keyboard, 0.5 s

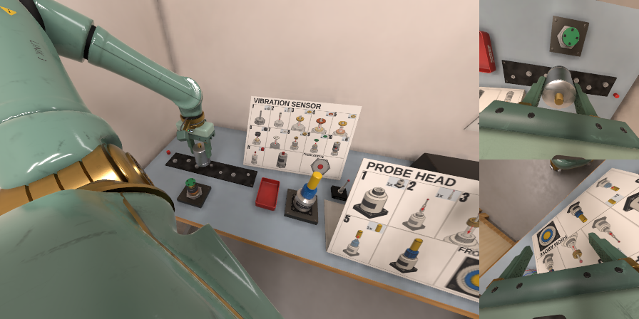R 516 296 81, 0 100 0, -71 0 71, 110. L -139 388 427, 0 100 0, -93 0 37, 53. Base. Head 48 45. Camera 546, 0 71 71, 100 0 0

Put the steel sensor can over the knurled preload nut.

L> x10 B 0 -14 4.4
